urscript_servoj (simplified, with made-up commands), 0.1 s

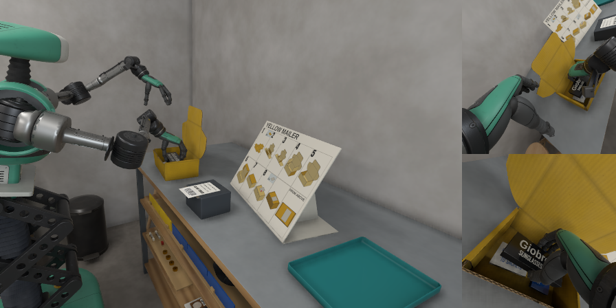R joints 81 20 -74 93 32 -89 74, 597 0 841, 5 -1 -100, 99 -14 5, 50, tips 15 11 124, 21 76 125, 4 76 125, -13 77 121, -27 72 109. L joints 103 52 -61 93 90 -78 3, 587 177 1072, 5 -4 -100, -77 63 -7, 96, tips 15 10 124, 21 -103 125, 4 -104 126, -13 -104 122, -28 -101 104. Torso joints 174. Base. Camera 162 -1105 1224, 54 79 -29, 83 -55 4
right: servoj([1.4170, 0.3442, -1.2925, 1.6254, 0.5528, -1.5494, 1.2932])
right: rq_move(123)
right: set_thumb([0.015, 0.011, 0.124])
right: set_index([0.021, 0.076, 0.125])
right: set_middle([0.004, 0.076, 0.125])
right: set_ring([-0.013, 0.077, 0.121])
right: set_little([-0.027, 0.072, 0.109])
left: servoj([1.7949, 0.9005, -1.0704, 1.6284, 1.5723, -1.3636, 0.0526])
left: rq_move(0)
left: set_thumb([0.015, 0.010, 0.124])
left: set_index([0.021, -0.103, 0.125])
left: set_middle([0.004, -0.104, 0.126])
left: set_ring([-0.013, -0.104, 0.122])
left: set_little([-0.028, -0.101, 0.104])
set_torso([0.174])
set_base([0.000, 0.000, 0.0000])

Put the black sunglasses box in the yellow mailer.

right: servoj([1.4102, 0.3514, -1.3197, 1.6221, 0.5440, -1.5226, 1.3125])
right: rq_move(162)
right: set_thumb([0.016, 0.032, 0.121])
right: set_index([0.020, 0.064, 0.123])
right: set_middle([0.004, 0.068, 0.123])
right: set_ring([-0.012, 0.075, 0.121])
left: servoj([1.8232, 0.8705, -1.0796, 1.6100, 1.5347, -1.3773, 0.1034])
left: set_thumb([0.016, 0.010, 0.124])
left: set_index([0.021, -0.104, 0.125])
left: set_middle([0.004, -0.103, 0.126])
left: set_ring([-0.012, -0.104, 0.122])
left: set_little([-0.028, -0.102, 0.104])
set_torso([0.173])
